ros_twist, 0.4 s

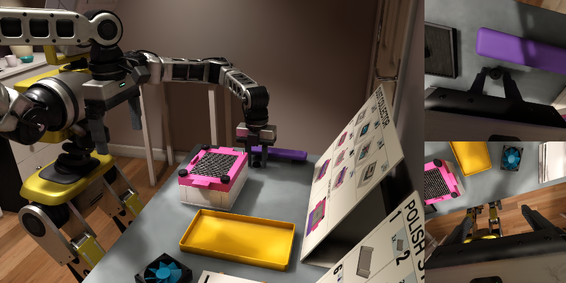R 282 -192 1064, 0 0 -100, 0 -100 0, 110. L 454 209 815, 0 0 -100, 100 1 0, 36. Base. Camera 710 -734 1351, -35 83 -43, 93 36 -6

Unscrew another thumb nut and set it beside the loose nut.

right_twist: {linear: {x: 0.000, y: 0.000, z: 0.000}, angular: {x: 0.00, y: 0.00, z: 0.00}}
right_gripper: {position: 0.110}
left_twist: {linear: {x: 0.000, y: -0.001, z: 0.043}, angular: {x: 0.00, y: 0.00, z: 0.00}}
left_gripper: {position: 0.036}
cmd_vel: {linear: {x: 0.000, y: 0.000}, angular: {z: 0.000}}
